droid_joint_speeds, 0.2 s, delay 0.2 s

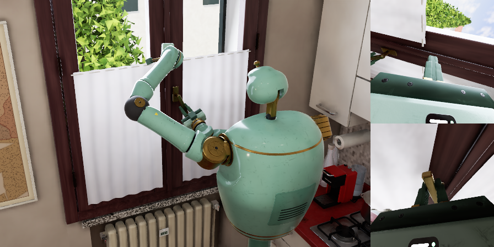R joints 58 -2 -75 75 -34 -73 89, 601 89 1557, 93 15 33, 0 91 -41, 18. L joints 133 50 -95 102 -128 67 119, 544 211 1850, 94 -21 -27, 25 -13 96, 0. Torso joints 756. Camera -1184 898 2423, 82 -38 -44, -42 -91 0

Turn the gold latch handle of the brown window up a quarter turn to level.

[0.24, 0.29, -0.15, 0.31, 0.39, 0.13, -0.76, 1.00, -0.01, 0.00, 0.00, -0.01, 0.00, -0.01, 0.00, 1.00, 0.000]
